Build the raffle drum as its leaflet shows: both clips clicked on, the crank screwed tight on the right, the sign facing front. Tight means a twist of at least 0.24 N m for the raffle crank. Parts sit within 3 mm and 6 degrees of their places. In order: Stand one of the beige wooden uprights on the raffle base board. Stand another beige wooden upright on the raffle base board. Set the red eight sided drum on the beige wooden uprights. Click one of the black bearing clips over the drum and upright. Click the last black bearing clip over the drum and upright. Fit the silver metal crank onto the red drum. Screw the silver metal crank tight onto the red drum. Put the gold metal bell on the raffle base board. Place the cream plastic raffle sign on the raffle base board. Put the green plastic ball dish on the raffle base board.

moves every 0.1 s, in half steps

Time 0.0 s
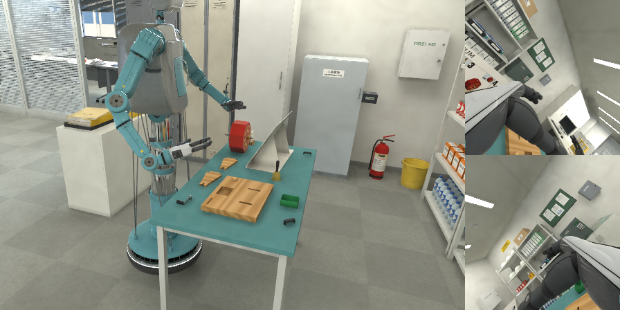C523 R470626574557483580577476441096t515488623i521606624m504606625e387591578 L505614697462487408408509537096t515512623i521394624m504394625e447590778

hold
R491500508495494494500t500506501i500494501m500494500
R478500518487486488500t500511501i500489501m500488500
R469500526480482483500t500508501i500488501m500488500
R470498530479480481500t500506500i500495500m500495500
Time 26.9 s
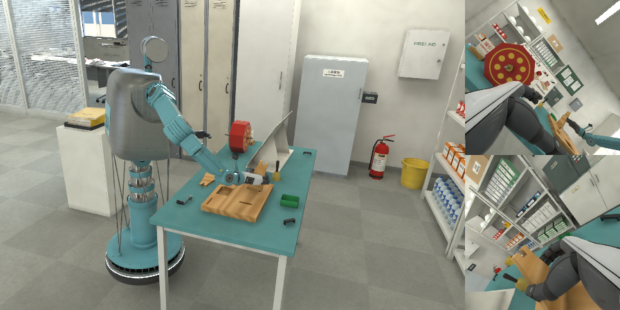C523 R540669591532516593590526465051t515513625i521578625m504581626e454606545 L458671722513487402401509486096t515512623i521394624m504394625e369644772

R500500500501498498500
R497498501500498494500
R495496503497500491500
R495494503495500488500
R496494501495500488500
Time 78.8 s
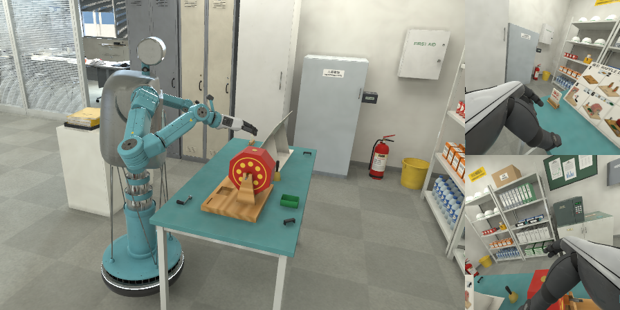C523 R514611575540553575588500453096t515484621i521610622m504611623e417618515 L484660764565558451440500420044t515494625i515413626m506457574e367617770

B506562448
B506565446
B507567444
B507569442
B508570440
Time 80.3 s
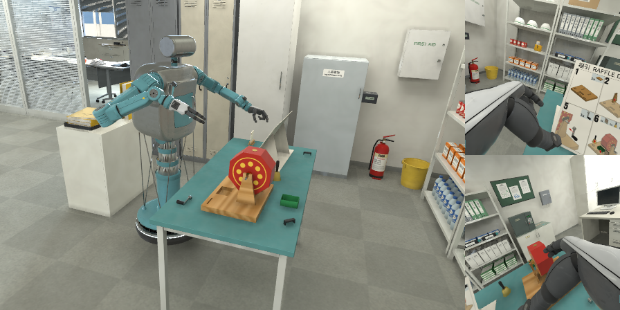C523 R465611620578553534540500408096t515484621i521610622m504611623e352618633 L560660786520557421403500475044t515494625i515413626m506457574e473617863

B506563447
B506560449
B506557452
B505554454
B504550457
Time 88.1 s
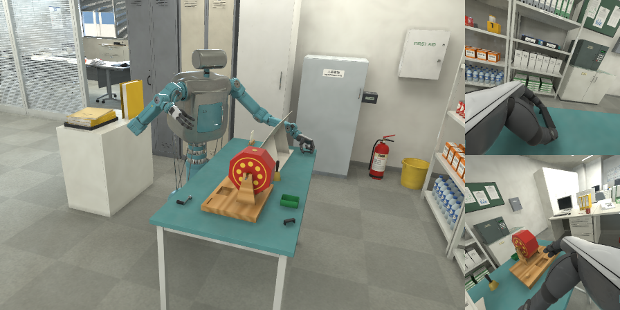C523 R454630654585553502503500400096t515484621i521610622m504611623e367654708 L631692735493557418400500509027t515483624i515425625m506457566e560661830

L509440490500504500500t501484498i501516497
L519428481500508500500m500499498
L528416471500512500500t501482497i502517497
L533406466500514500500t501481496i503518496
L532404464500514500500m500499499
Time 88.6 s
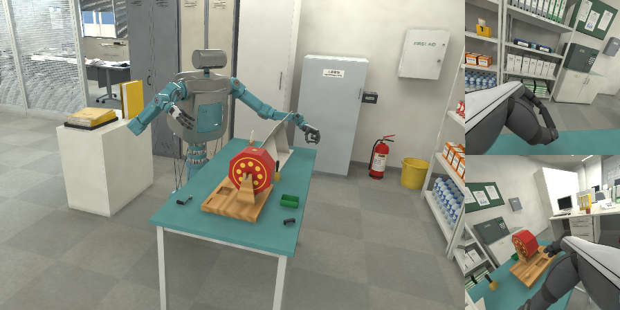C523 R454630654585553502503499400096t515484621i521610622m504611623e367654708 L636672729486557419401500517028t516484625i515425625m507456563e568652825

L525400466500514500500
L514398469500516500500t501479496i502520495
L499396475500516500500t501477495i502523494
L485396481500514500500t501476495
L469400486500514500500
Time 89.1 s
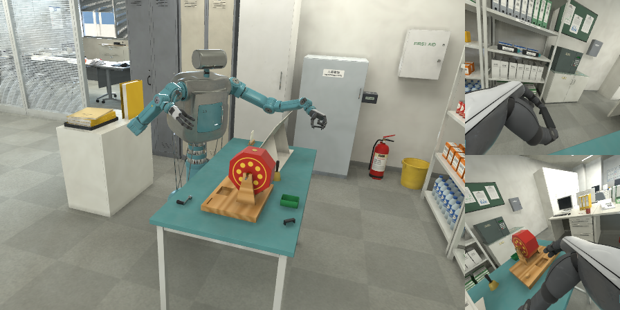C523 R454630654585553502503499400096t515484621i521610622m504611623e367654708 L638645722475557422405500530028t515484624i515426625m506455563e575638815

L454406492500514500500t502477495e514466509
L444410497500514500500
L439412500500514500500t502478496i503522495
L439416500500512500500
L444422499500512500500
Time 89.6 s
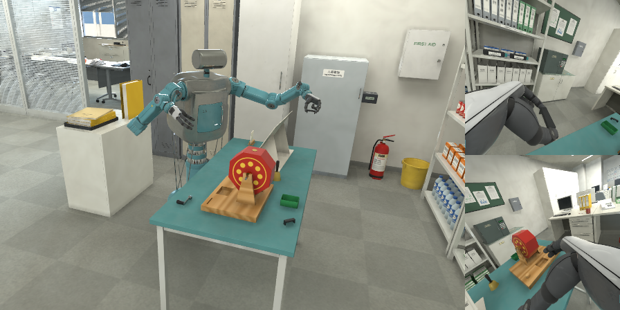C523 R454630654585553502503499400096t515484621i521610622m504611623e367654708 L623621721466557425409500541028t516484624i515426625m506455563e578631817

L454438500500510500500
L468458501499508502500t501479496i502520495
L483476501
L492490500t501480496
hold
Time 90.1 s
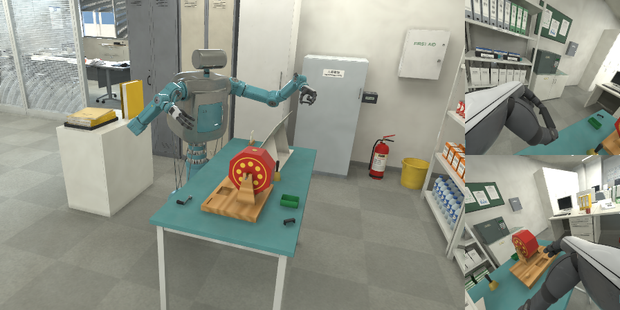C523 R454630654585553502503500400096t515484621i521610622m504611623e367654708 L615610721462557427411500546028t516484624i515426625m506455563e579627817

hold
hold
B500498500
B501495502
B502490504
L501500498 B503485505
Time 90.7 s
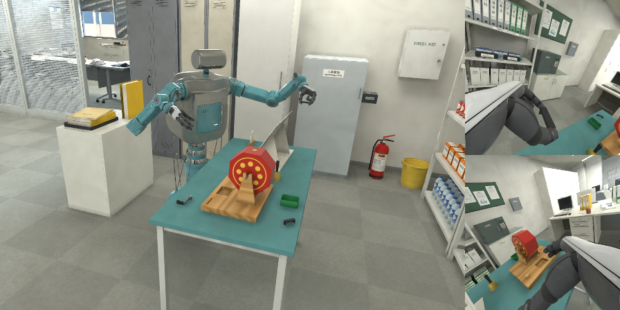C523 R454630653585553503504499400096t515484621i521610622m504611623e366654706 L614610721462557427411500546028t516484624i515426625m506455563e578627816

B503480506
B504475508
B506469511
B507465512
B507461513
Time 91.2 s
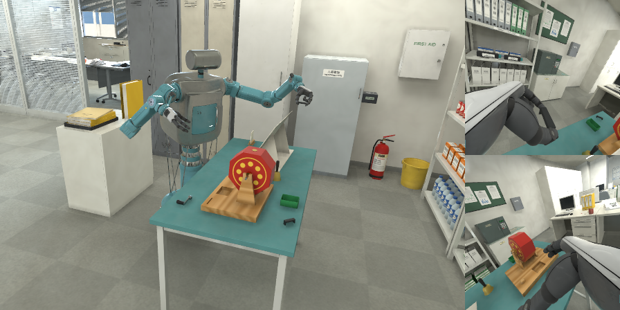C523 R450630641585553506507499400096t515484621i521610622m504611623e360654691 L608611714465557426410500543028t516484624i515426625m506455563e568627808

B508456515
B509452516
B510449517
B510445519
B511442520
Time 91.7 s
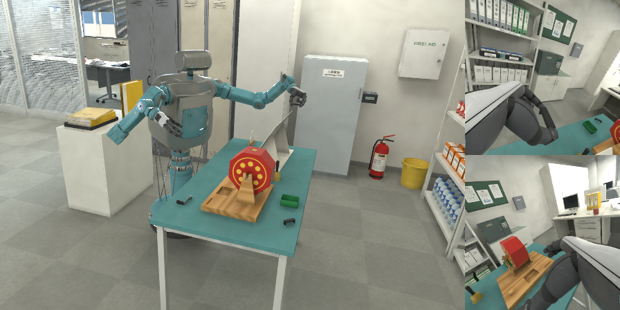C523 R443630620584553511514499401096t515484621i521610622m504611623e350654664 L597611703469557424407500537028t516484624i515426625m506455563e551627794

B511439521
B512436522
B513434522
B513432523
B513431524
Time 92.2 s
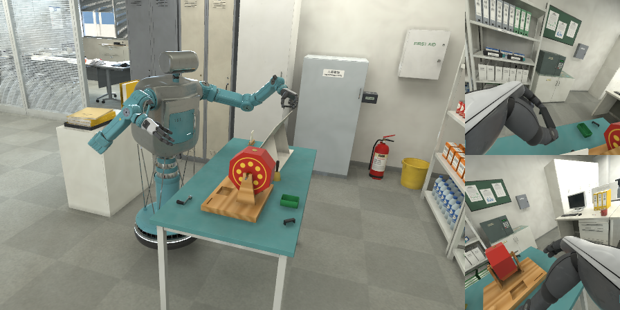C523 R437630591583553518522500402096t515484621i521610622m504611623e341654627 L583610687476557421404500529028t516484624i515426625m506455563e529627774

Lt500480496 B514429524
B514428524
B514428524
B514428525
B514428525
